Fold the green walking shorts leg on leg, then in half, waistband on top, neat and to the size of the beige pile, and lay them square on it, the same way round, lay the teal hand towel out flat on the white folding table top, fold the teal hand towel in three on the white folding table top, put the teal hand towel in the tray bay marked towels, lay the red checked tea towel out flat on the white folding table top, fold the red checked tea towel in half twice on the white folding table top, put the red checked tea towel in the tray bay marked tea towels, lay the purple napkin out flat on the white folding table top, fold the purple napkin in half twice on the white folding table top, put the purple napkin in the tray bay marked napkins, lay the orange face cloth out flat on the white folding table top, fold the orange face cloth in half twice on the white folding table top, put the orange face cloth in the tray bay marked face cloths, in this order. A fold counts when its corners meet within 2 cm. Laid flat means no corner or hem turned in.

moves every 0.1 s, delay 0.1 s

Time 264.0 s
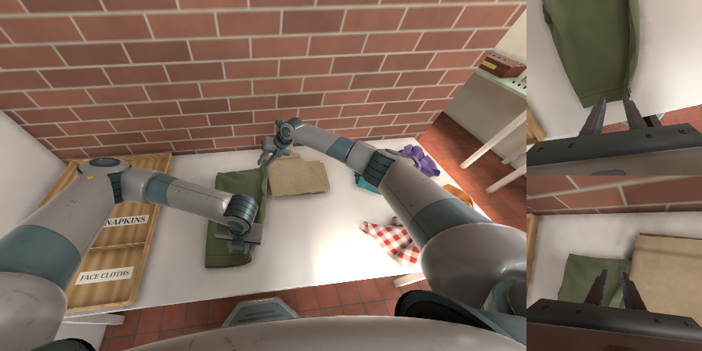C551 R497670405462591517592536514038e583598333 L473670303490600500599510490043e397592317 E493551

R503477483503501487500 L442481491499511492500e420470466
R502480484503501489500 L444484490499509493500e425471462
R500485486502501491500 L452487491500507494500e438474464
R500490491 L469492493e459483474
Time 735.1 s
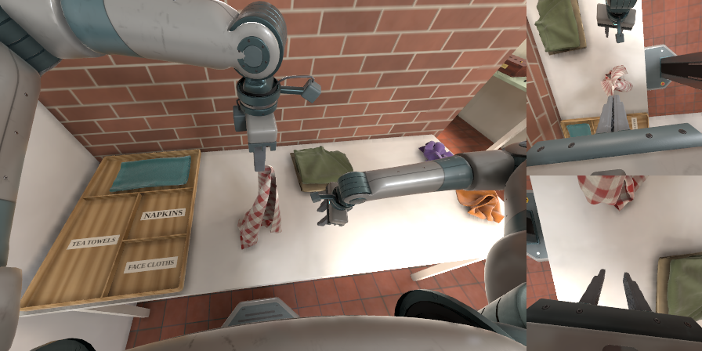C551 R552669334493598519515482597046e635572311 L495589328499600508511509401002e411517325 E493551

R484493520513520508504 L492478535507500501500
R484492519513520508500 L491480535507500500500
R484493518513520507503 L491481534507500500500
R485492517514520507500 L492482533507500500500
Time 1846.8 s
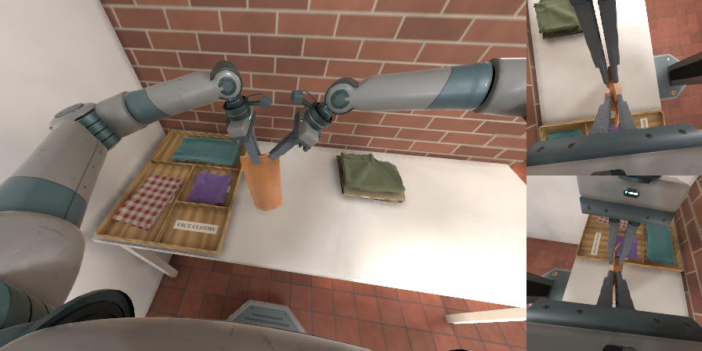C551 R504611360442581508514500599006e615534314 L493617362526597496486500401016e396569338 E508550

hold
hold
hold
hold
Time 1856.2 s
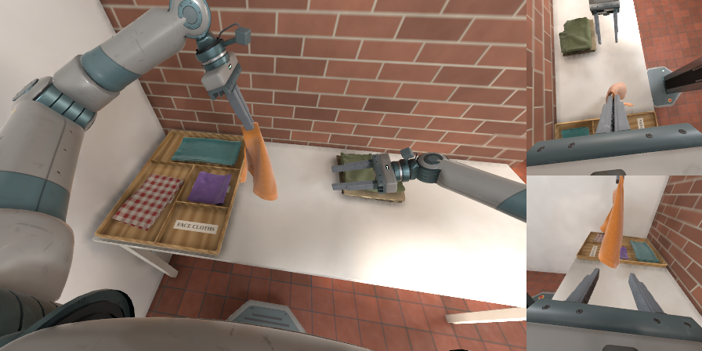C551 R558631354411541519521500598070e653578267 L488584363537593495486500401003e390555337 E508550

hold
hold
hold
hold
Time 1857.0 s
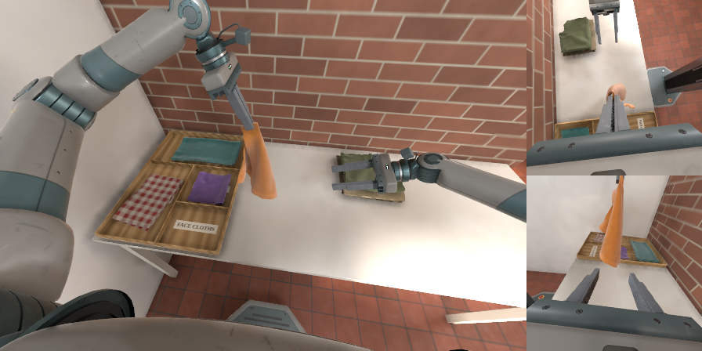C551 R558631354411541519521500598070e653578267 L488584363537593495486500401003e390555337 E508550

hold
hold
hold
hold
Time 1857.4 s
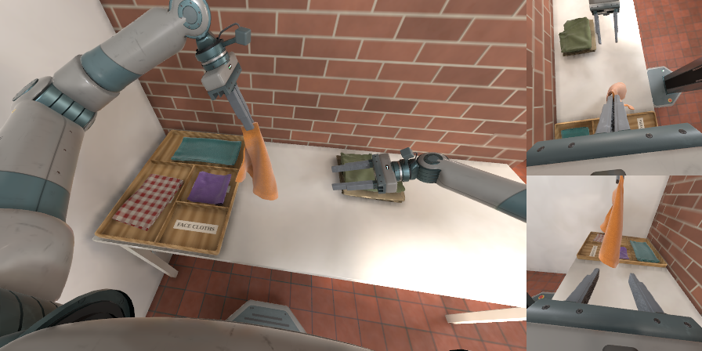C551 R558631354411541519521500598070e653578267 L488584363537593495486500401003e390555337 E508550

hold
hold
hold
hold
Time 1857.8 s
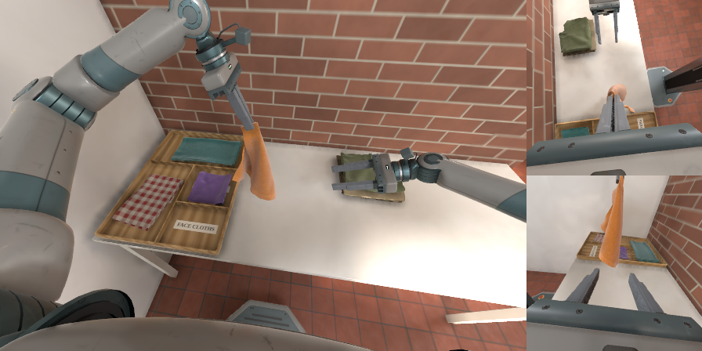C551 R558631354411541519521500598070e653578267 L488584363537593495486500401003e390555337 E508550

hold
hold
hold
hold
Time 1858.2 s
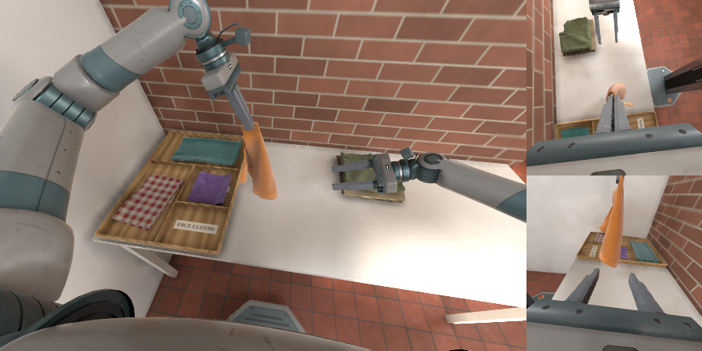C551 R558631354411541519521500598070e653578267 L488584363537593495486500401003e390555337 E508550

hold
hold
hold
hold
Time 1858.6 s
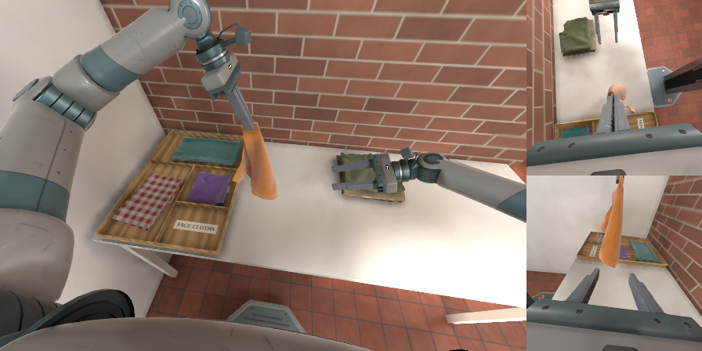C551 R558631354411541519521500598070e653578267 L488584363537593495486500401003e390555337 E508550

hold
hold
R501498500500499499500 L499499497501505500500
R503498500500498499503 L500499495502509500500
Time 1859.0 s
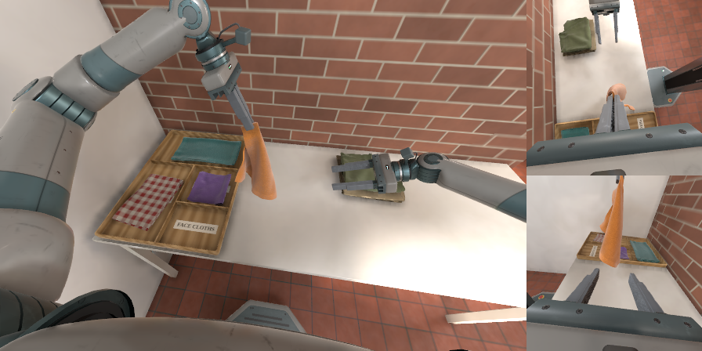C551 R558631354411541519521500598070e653578267 L488584363537593495486500401003e390555337 E508550

R506497502500497498500 L501499493504515500500e504498502
R508497503500496497494 L502499491506519500500
R509497504500495496500 L502499491507522500500
R509497505500495496500 L502499490507523501500
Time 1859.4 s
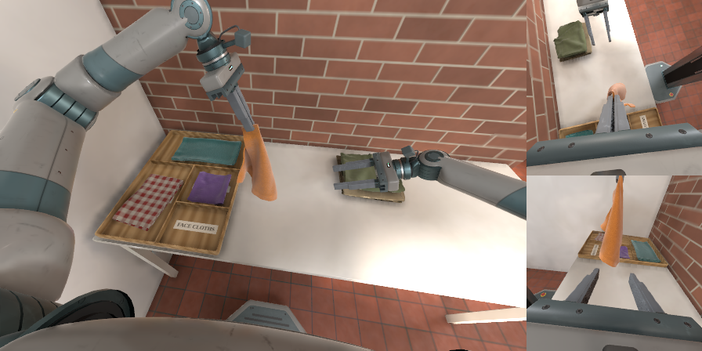C551 R559630354411542516518500598067e652577268 L489585361536593494474504404003e391555337 E508550

R508496505500495496500 L502499491507523501500
R508496505499495496497 L502498491507523501500
R507496504499495496500 L502498490507523500500
R507495504499495497500 L502498489507523500500
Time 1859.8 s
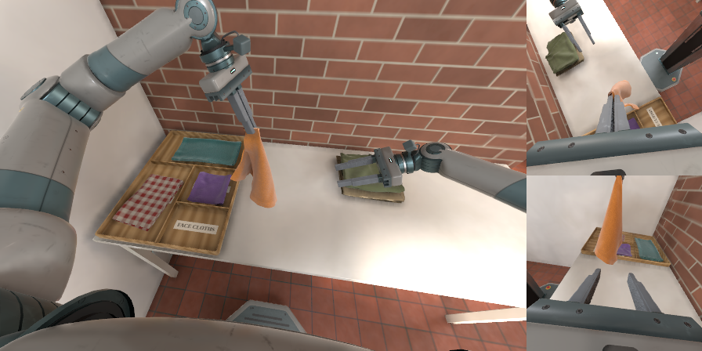C551 R563630357412546511512500599064e651576272 L490585359533594492448511415003e394555339 E508550

R506496504500494497500 L502499489507523500500
R505495504500494496497 L502499489507523500500
R503495504500494496507 L502499489507523501500
R502495504500495496500 L503499489507523501500
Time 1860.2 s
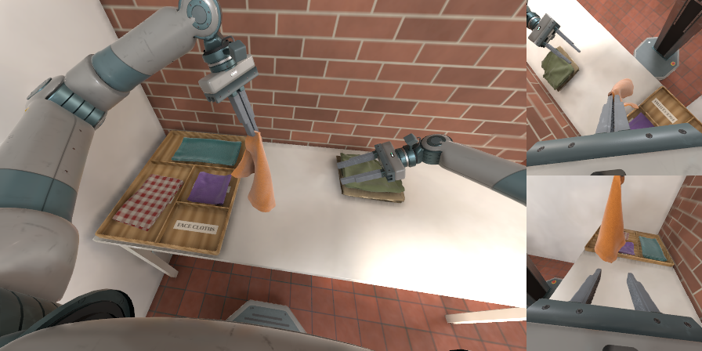C551 R565629358413549506507500600061e650575275 L491585356531595491431516429003e395555339 E508550

R501495504500495496500 L503499489507524501500
R501495504500495496500 L503500489507524501500
R501496504500495496500 L502500489507523502500
R499496504500495497496 L502500489507523503500e511494505
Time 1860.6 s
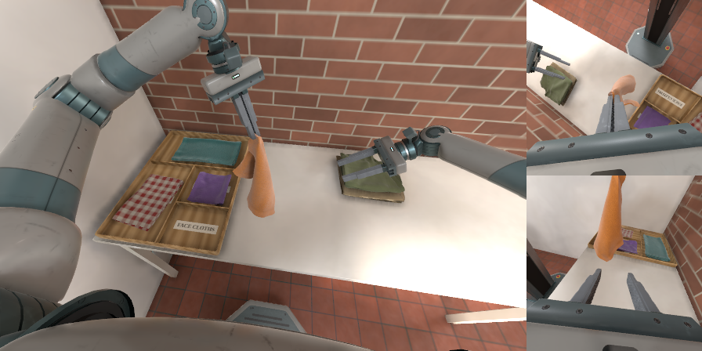C551 R566628360415553500500500600061e647573280 L492585352527596491414520453003e399555341 E508550

R497495504500495497500e490494518 L502499489507522504500e509487504
R497494505500495497495 L502499489507523504500e508481503
R496494504500494497505 L502499489508523504500e509482503
R495494504501494497500 L502500488508523504500
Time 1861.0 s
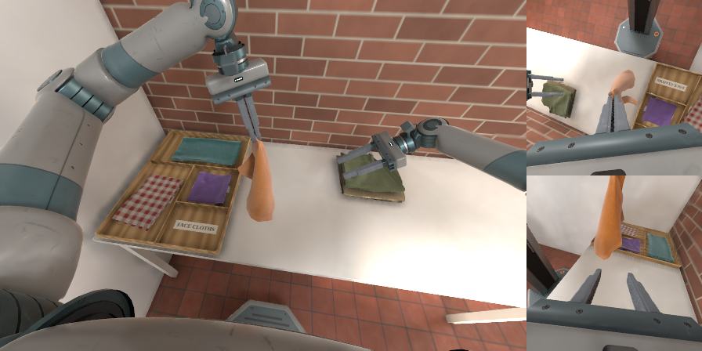C551 R565627361417555496495500600056e645571284 L493585349521597492405519477003e401550342 E508550

R494495503501494496500 L502500488508523504500
R494494504501495496500 L502499489507522504500e511488503
R493494505500495496500 L503498489507522504500e511486503
R493494505500495497497 L503498489507522504500e510483502
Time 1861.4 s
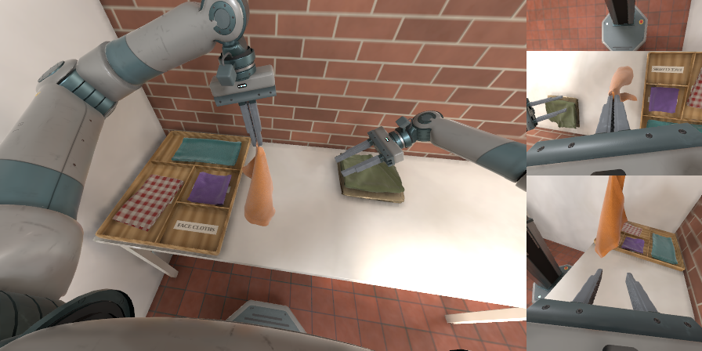C551 R564625363419559491488499599056e642569289 L494585346516599496401516502003e404547343 E508550

R492494504500495497500 L503498489507523504500e510485502
R492495504501495497505 L502499489507523504500e510488502
R492494504501495497500 L503499490507523504500e509485501
R492493505501494497500 L503499490508523504500e508480500
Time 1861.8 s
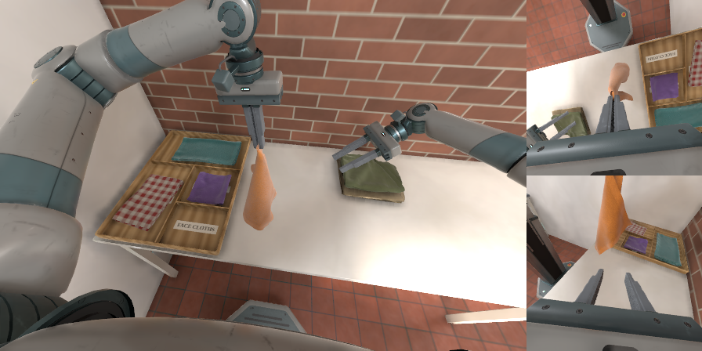C551 R562624364422561487484500599051e639568292 L495585344511599500403511524003e406543343 E508550

R492494505500494497500 L503499491508523504500e509482500
R492493504500494497500 L503499491507523504500e510487501
R491493504501494497500 L503499491506523504500
R491493504501494497503 L502499491504523504500
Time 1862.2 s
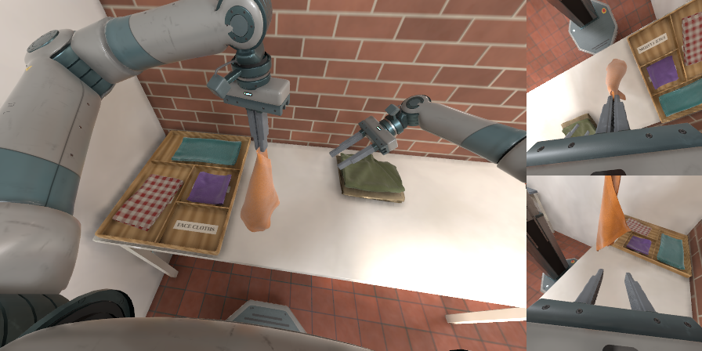C551 R560622366424563482477500597051e636566297 L496585341507600506412504547003e409537343 E508550

R491494504501493497500 L502498491503523505500
R491495504501493497494 L502498490503523505500e511492501
R490494504501492497500 L502498490503523505500e510490500
R490494504501492497500 L501498489503523505500e510490500
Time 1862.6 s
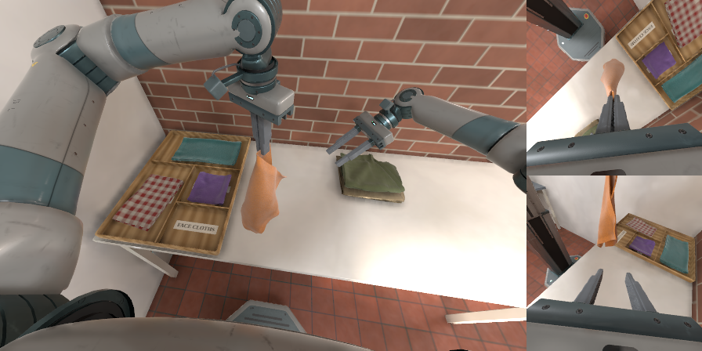C551 R557620368428565478471500596048e631565301 L498585339504600509426497568003e413535344 E508550

R489493504501492497500 L501498490502524505500e509487499
R490493504501492497500 L501499491502524505500e508483498
R489493503501492498500 L501500491502524505500e508485498
R489493503502493498497 L502499491502523505500
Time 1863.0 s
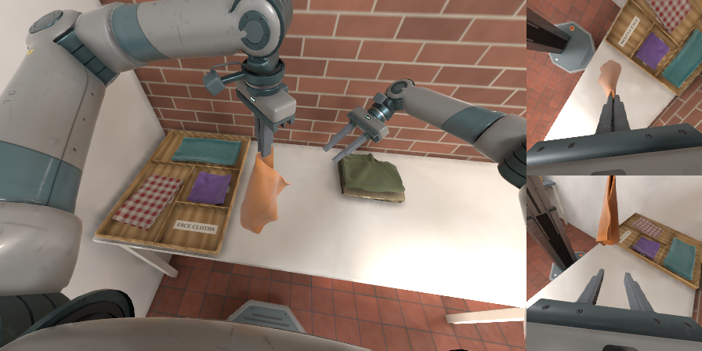C551 R555618369432568472462500593048e626563307 L498584336501599511446491584003e415530343 E508550

R488493502502493498500 L502499490502523505500
R488493503502493497500 L502499490502523505500
R487493503501492497500 L502499491503524505500
R487493503501492497500 L501499491503523505500
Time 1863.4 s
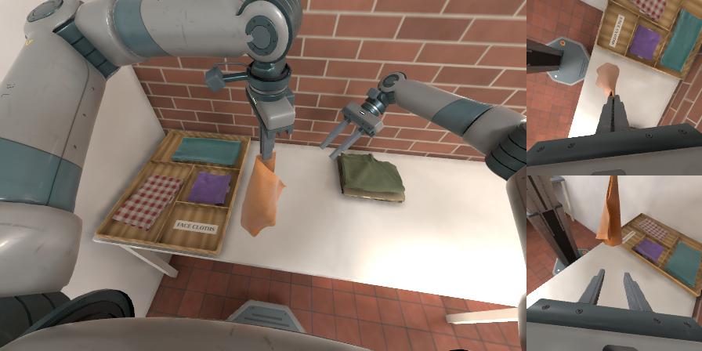C551 R551616371436570468454499589045e619560312 L499584333498599514472487595003e419527344 E508550

R488494503501493498500 L501499492502520505500
R490495502501495498500 L501499494501516504500
L501499496501510503500
hold
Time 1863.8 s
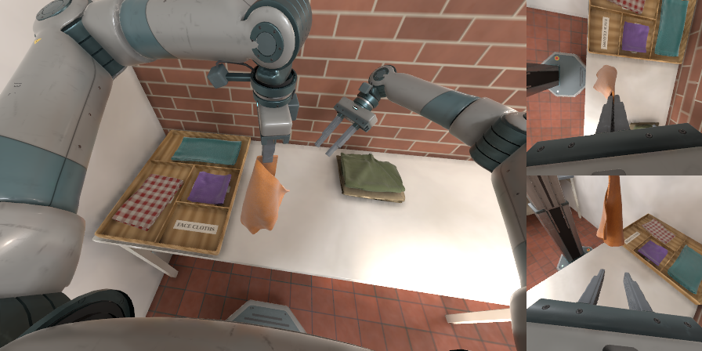C551 R548615372440572464448500586045e615559315 L500584331497599516492484598003e422527344 E508550

R498499499500499500500
L499499498500501500500
hold
R499499499
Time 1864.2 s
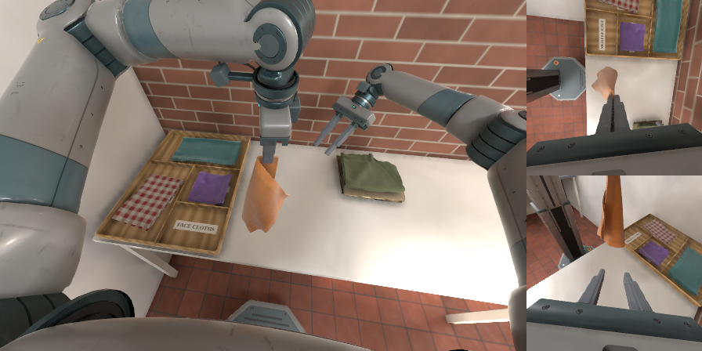C551 R547615372441572463447500585045e614559316 L500584331496598517496483598003e422527344 E508550

hold
hold
hold
hold
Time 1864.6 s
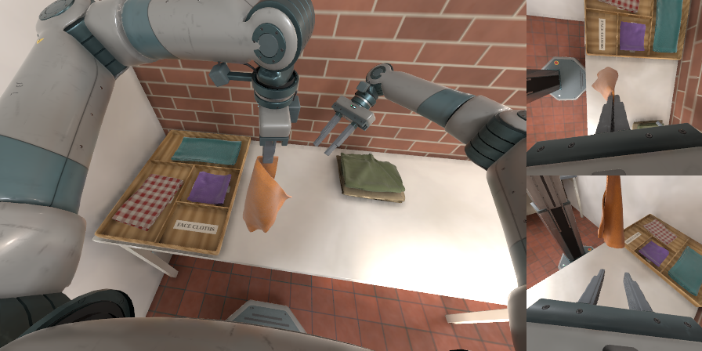C551 R547615372441572463447500585045e614559316 L500584331496599517497483599003e422527344 E508550

hold
hold
hold
hold
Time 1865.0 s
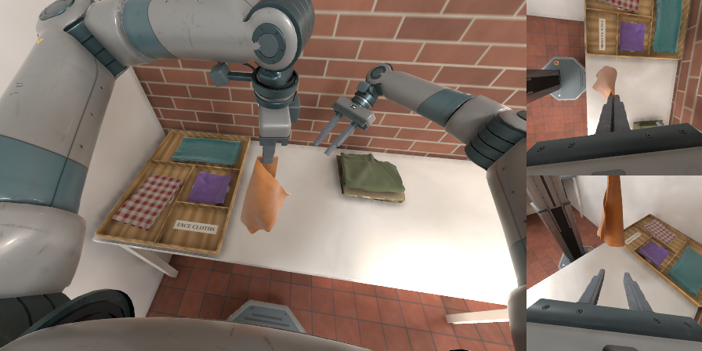C551 R547615372441572463447500585045e614559316 L500584331496599517497483599003e422527344 E508550

hold
hold
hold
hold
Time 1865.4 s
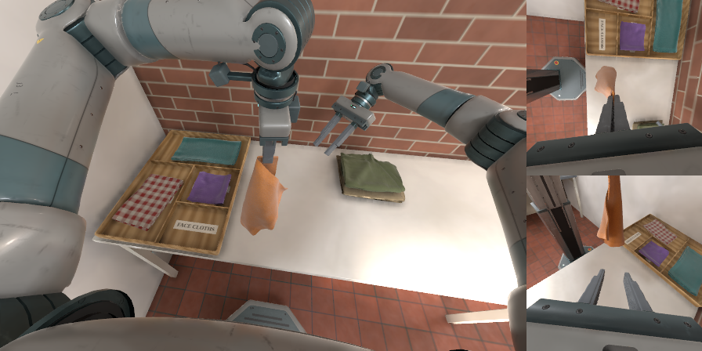C551 R547615372441572463447500585045e614559316 L500584331496599517497483599003e422527344 E508550

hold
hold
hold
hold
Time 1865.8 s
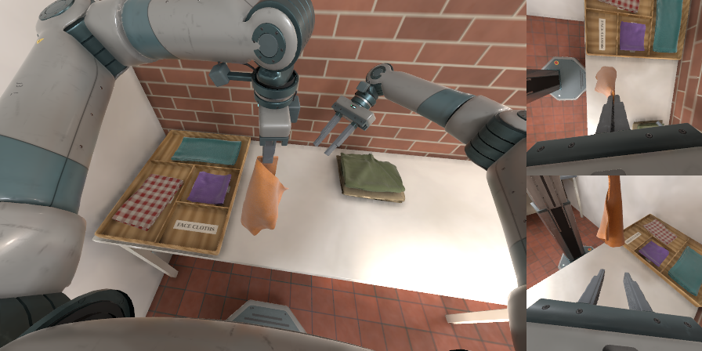C551 R547615372441572463447500585045e614559316 L500584331496599517497483599003e422527344 E508550

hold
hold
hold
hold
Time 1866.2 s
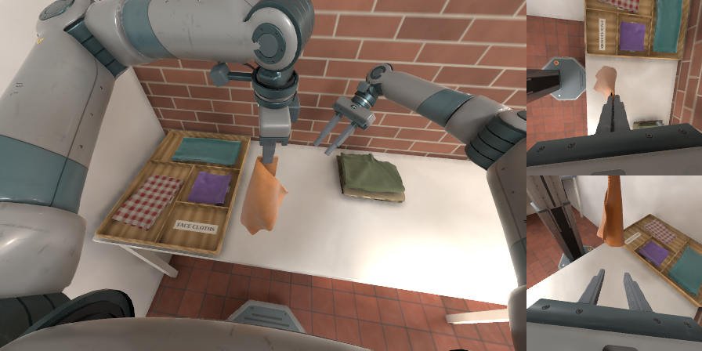C551 R547615372441572463447500585045e614559316 L500584331496599517497483599003e422527344 E508550

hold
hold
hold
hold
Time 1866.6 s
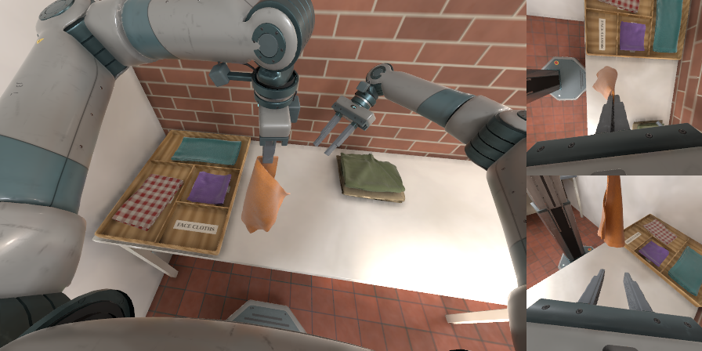C551 R547615372441572463447500585045e614559316 L500584331496599517497483599003e422527344 E508550

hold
R492499495500497500500
R484500491499494501500e485501509
R476501486498489502500e478503511
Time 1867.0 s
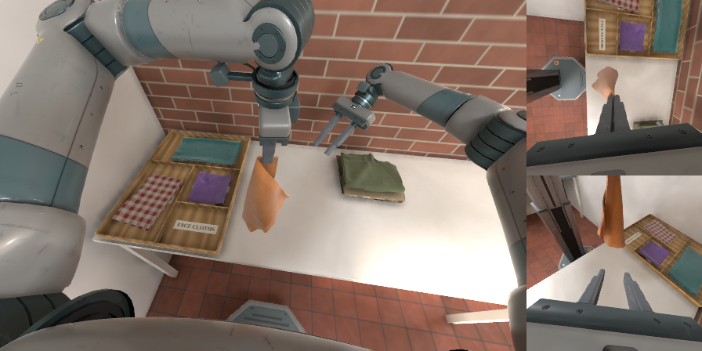C551 R546615372441572462446500584045e612559317 L500584331496599517497483599003e422527344 E508550

R471502482498486503500e473504515
R470502480498484503500 L499500499
R471502479497484503500
R474501479497485503500
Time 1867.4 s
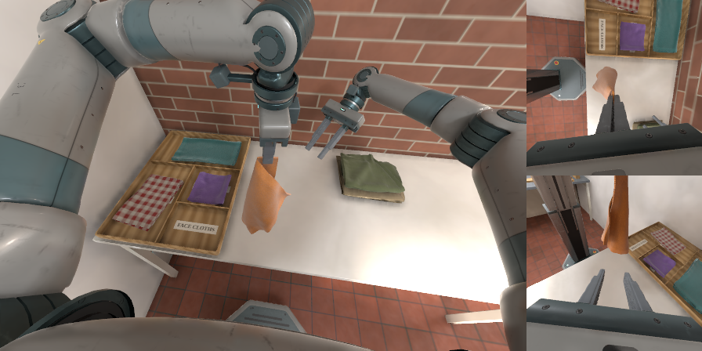C551 R539616368445570454436500577045e608561319 L500585331496599517497483599003e422527344 E508550

R476501479498487502500
R478503480498489502500
R480504480498491502500
R482506480498493502500
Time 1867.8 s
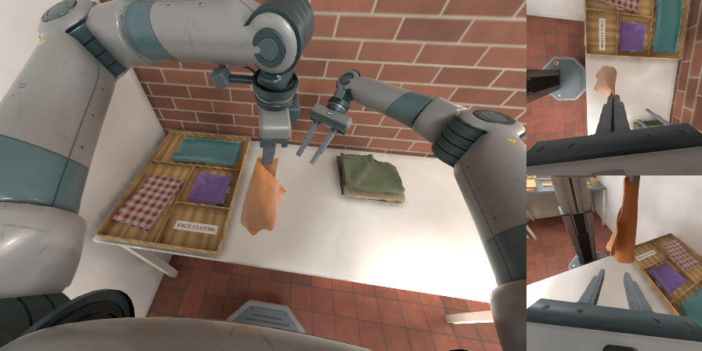C551 R532617362451567444425500566045e601563322 L500585331496599516497483599003e423528344 E508550

R483506480498494501500
R484507481498494501500
R485508481498494501500e489506504
R486509483499494501500
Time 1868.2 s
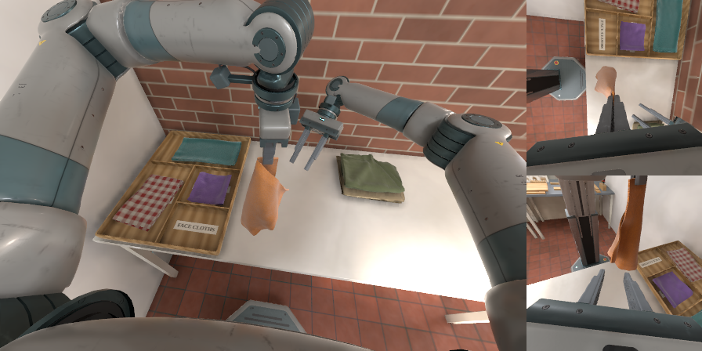C551 R526620355455565439420500560045e598566323 L500585331496599517497483599003e422528344 E508550

R487510484499494501500
R489510484499493501500
R491511484498494501500
R493510486498494501500
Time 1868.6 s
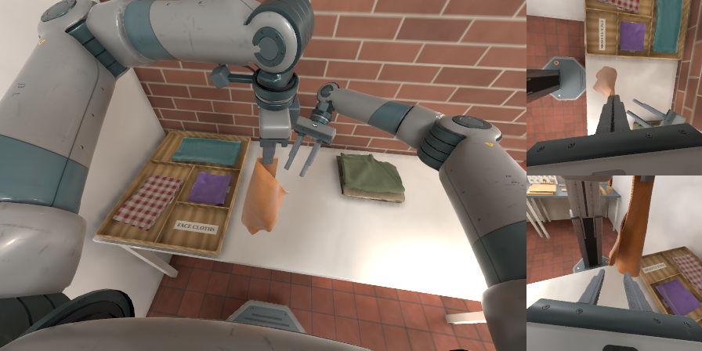C551 R522622351458563435416500555045e597567324 L500585331496599517497483599003e423527344 E508550

R495508488
R498505492499497501500
hold
hold
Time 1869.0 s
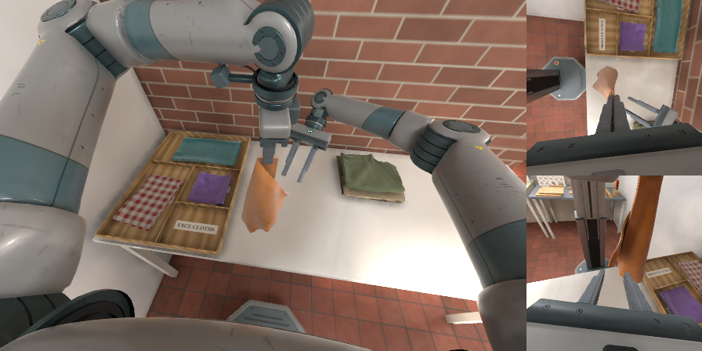C551 R520625348461562432414500550045e595570324 L500585331496599517497483599003e423527344 E508550

hold
hold
hold
hold
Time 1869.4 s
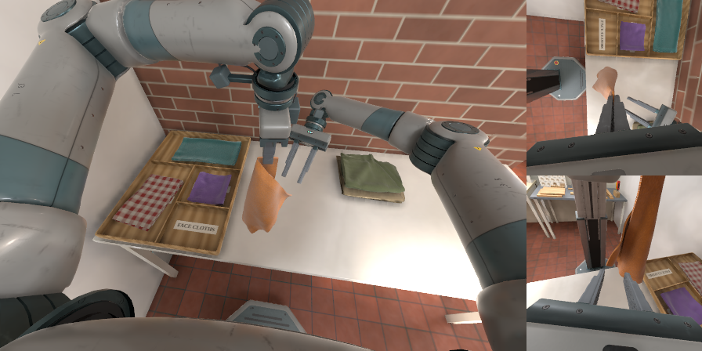C551 R520626348461561431413500550045e595570324 L500585331496599517497483599003e423527344 E508550

R500500498
hold
hold
hold
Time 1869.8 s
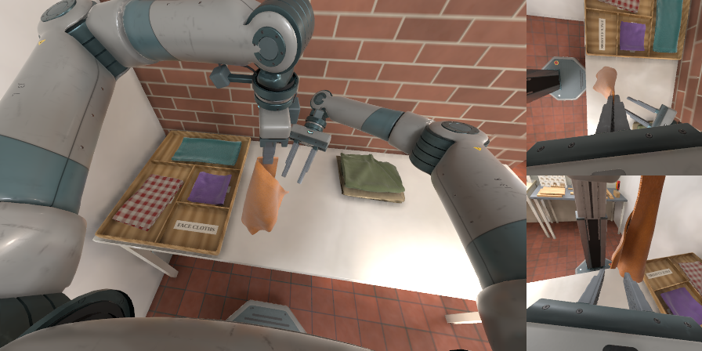C551 R520626347461561431413500550045e595570324 L500585331496599517497483599003e423527344 E508550

hold
hold
hold
hold
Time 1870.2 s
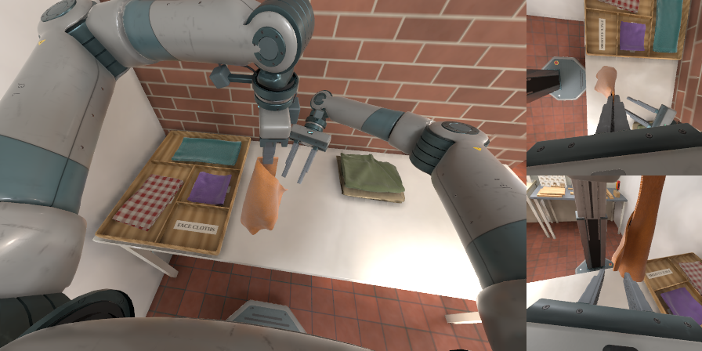C551 R521626347461561431413500550045e595570324 L500585331496599517497483599003e423527344 E508550

hold
hold
hold
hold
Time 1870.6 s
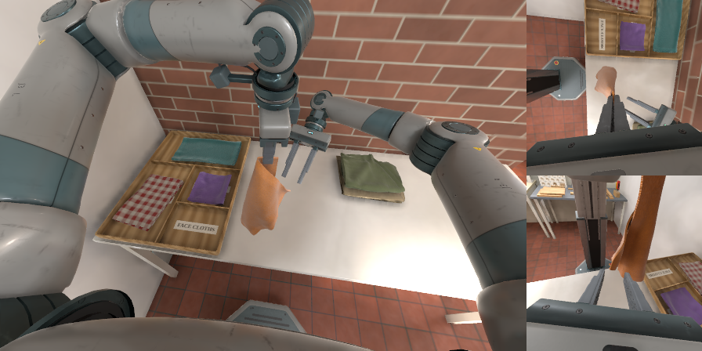C551 R521626347461561431413500550045e595570324 L500585331496599517497483599003e423527344 E508550

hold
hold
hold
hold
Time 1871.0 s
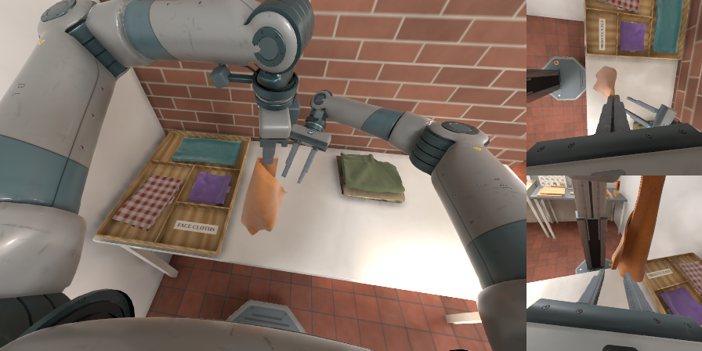C551 R521626347461561431413500550045e595570324 L500585331496599517497483599003e423527344 E508550

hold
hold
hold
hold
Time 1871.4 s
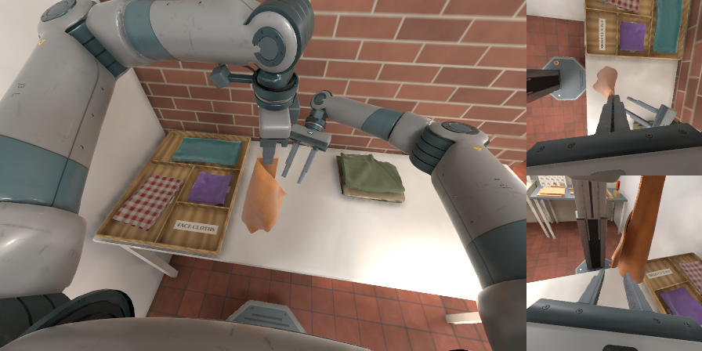C551 R521626347461561431413500550045e595570324 L500585331496599517497483599003e423527344 E508550

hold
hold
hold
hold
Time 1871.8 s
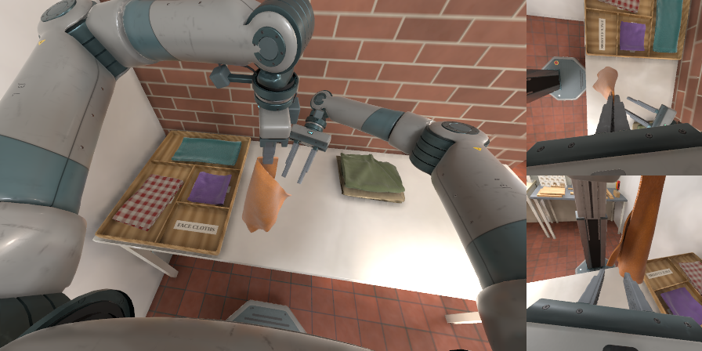C551 R521626347461561431413500550045e595570324 L500585331496599517497483599003e423527344 E508550

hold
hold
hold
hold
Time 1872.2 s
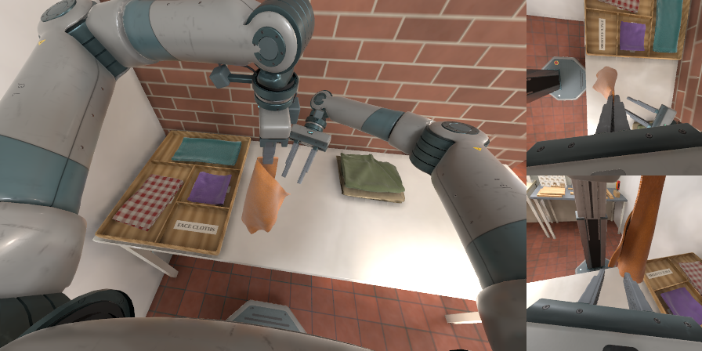C551 R521626347461561431413500550045e595570324 L500585331496599517497483599003e423527344 E508550

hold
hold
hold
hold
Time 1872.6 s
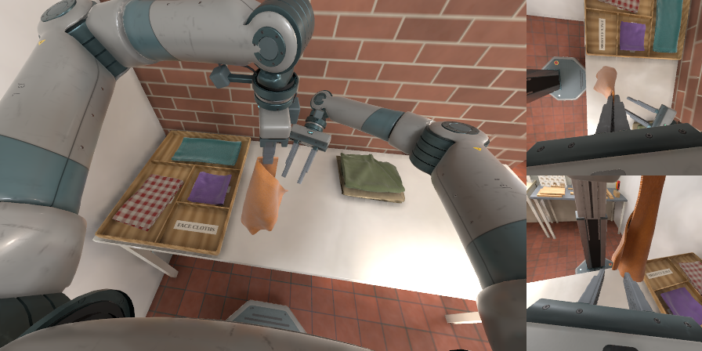C551 R521626347461561431413500550045e595570324 L500585331496599517497483599003e423527344 E508550

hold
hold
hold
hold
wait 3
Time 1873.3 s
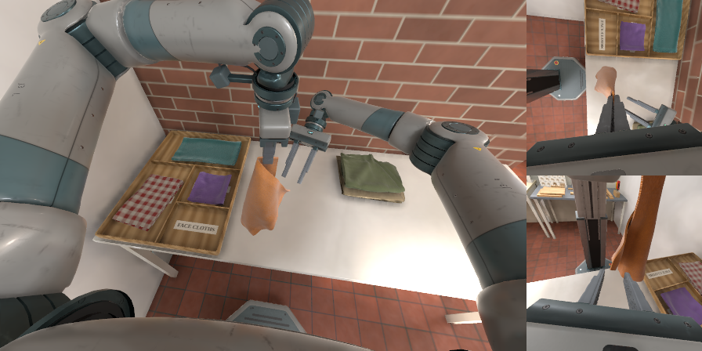C551 R521626347461561431413500550045e595570324 L500585331496599517497483599003e423527344 E508550

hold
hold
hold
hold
